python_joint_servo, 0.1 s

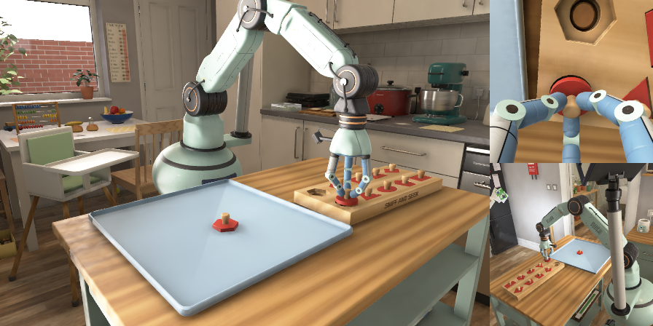R joints -3 35 84 0 53 -64, 557 30 946, 0 0 -100, 39 92 0, 13, tips 0 -14 146, 12 7 146, -14 8 146. Torso joints 280. Base. Camera 1022 -637 1224, -76 59 -26, 61 79 0
arm.servo_j([-0.052, 0.616, 1.464, -0.006, 0.929, -1.120])
arm.gripper.move(0.013)
arm.move_thumb(0.000, -0.014, 0.146)
arm.move_index(0.012, 0.007, 0.146)
arm.move_middle(-0.014, 0.008, 0.146)
torso.move(0.280)
base.move(0.000, 0.000, 0.000)

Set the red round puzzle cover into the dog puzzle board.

arm.servo_j([-0.050, 0.619, 1.462, -0.006, 0.928, -1.122])
arm.gripper.move(0.000)
arm.move_thumb(0.000, -0.004, 0.141)
arm.move_index(-0.001, 0.000, 0.139)
arm.move_middle(0.000, 0.000, 0.139)
